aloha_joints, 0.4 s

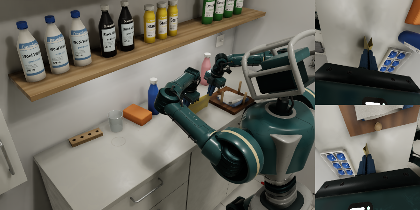R joints 112 50 -114 96 -80 73 -49, 521 -255 106, 17 7 -98, -98 -2 -17, 3. L joints 104 4 -103 76 -82 76 -17, 514 -53 107, 18 -6 -98, 98 4 18, 3. Torso joints 375. Base. Camera -288 839 916, 63 -55 -56, -66 -75 0
[1.823, 0.071, -1.792, 1.323, -1.426, 1.318, -0.305, 0.02, 1.962, 0.868, -1.986, 1.668, -1.397, 1.268, -0.852, 0.02, 0.375, 0.000, 0.000, 0.000]

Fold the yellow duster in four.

[1.906, 0.069, -1.975, 1.784, -1.904, 1.169, 0.285, 0.00, 1.935, 1.144, -2.081, 2.166, -2.029, 1.002, -0.435, 0.01, 0.375, 0.000, 0.000, 0.000]
